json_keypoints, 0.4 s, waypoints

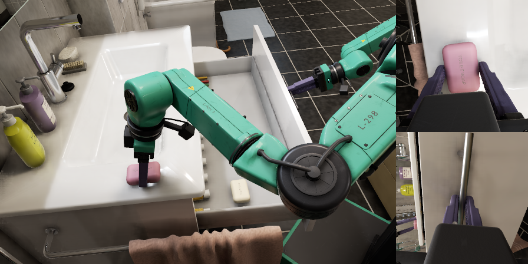R 391 -76 155, 66 67 -35, -24 -25 -94, 10. L 451 494 262, 21 14 -97, 70 -71 5, 52. Camera 48 687 785, 52 -49 -70, -74 -66 -9
{"right": {"points": [311.7, -155.8, 196.4, 394.6, -72.3, 168.7, 387.3, -79.6, 140.8]}, "left": {"points": [425.9, 477.7, 378.0, 476.3, 468.3, 263.7, 425.8, 519.8, 260.0]}}

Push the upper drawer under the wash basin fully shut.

{"right": {"points": [335.6, -132.1, 197.1, 417.7, -49.9, 165.5, 412.8, -54.8, 146.5]}, "left": {"points": [425.9, 477.6, 378.3, 481.3, 462.9, 264.4, 421.0, 524.4, 259.8]}}
